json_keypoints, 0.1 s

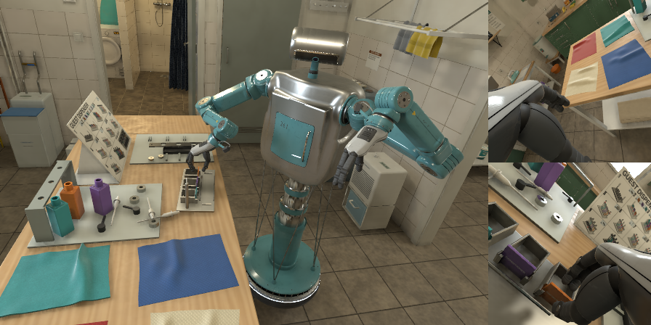R 438 -235 56, 3 -5 -100, 76 -65 6, 28, tips 15 25 124, 21 68 126, 4 69 125. L 410 393 332, 0 0 -100, -100 0 0, 96, tips 15 12 123, 21 -106 124, 4 -106 125. Base. Camera 1119 664 740, -64 -59 -49, -71 70 8
{"right": {"points": [434.3, -228.9, 176.2, 419.3, -219.5, 55.1, 456.0, -251.0, 57.8], "thumb": [14.8, 25.2, 124.2], "index": [21.0, 68.4, 125.5], "middle": [3.7, 68.7, 125.3]}, "left": {"points": [410.1, 392.5, 451.8, 351.8, 392.5, 332.0, 467.8, 392.7, 331.7], "thumb": [15.1, 12.0, 123.1], "index": [21.2, -105.6, 124.2], "middle": [4.0, -106.2, 125.3]}, "base": [0.0, 0.0, 0.000]}

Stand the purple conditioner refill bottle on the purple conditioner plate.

{"right": {"points": [433.1, -230.7, 189.2, 418.3, -220.6, 68.2, 454.9, -251.5, 70.6], "thumb": [14.6, 25.6, 124.3], "index": [20.5, 68.8, 125.1], "middle": [3.7, 68.7, 125.2]}, "base": [0.1, -0.3, 0.000]}
